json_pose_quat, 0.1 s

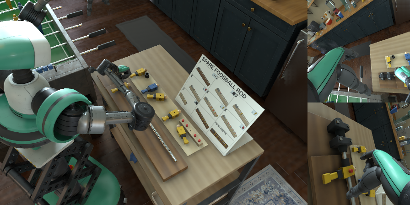R 502 -52 867, 12 -28 -95, 93 37 0, 72, tips 15 -12 123, 15 106 124, 6 43 74, -10 40 66, -21 39 60. L 509 65 1270, 0 0 -100, -100 0 0, 96, tips 15 12 123, 21 -106 124, 4 -106 125, -13 -107 122, -28 -104 102. Base. Camera -204 -790 1890, 51 39 -77, 60 -80 0
{"right": {"position": [0.502, -0.052, 0.867], "rotation": [0.129, 0.556, 0.817, -0.086], "gripper": 0.072, "thumb": [0.015, -0.012, 0.123], "index": [0.015, 0.106, 0.124], "middle": [0.006, 0.043, 0.074], "ring": [-0.010, 0.040, 0.066], "little": [-0.021, 0.039, 0.060]}, "left": {"position": [0.509, 0.065, 1.270], "rotation": [0.000, -0.708, 0.706, -0.002], "gripper": 0.096, "thumb": [0.015, 0.012, 0.123], "index": [0.021, -0.106, 0.124], "middle": [0.004, -0.106, 0.125], "ring": [-0.013, -0.107, 0.122], "little": [-0.028, -0.104, 0.102]}, "base": [0.000, 0.000, 0.000]}

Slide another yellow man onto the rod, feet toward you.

{"right": {"position": [0.509, -0.051, 0.870], "rotation": [0.127, 0.538, 0.829, -0.082], "gripper": 0.063, "thumb": [0.015, -0.001, 0.125], "index": [0.015, 0.101, 0.126], "middle": [0.006, 0.044, 0.074]}, "left": {"rotation": [0.001, -0.708, 0.706, -0.003]}}
